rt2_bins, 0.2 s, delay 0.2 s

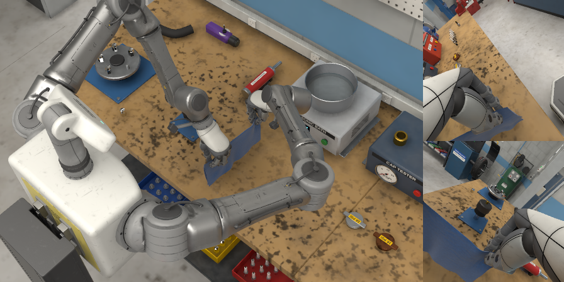R 669 10 1042, 0 17 -99, -3 98 17, 0, tips 17 41 135, 24 54 136, 6 53 135, -11 51 131. L 461 4 1042, -1 17 -98, -3 98 17, 0, tips 17 -40 134, 25 -55 135, 7 -56 135, -11 -52 132. Camera -255 -811 2597, 40 45 -80, 68 -73 -7

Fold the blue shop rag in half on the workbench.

0 129 107 109 135 128 128 254 128 128 128 128 128 128 128 128 128 128 128 128 129 107 109 135 128 128 255 128 128 127 128 128 128 128 128 128 128 128 128
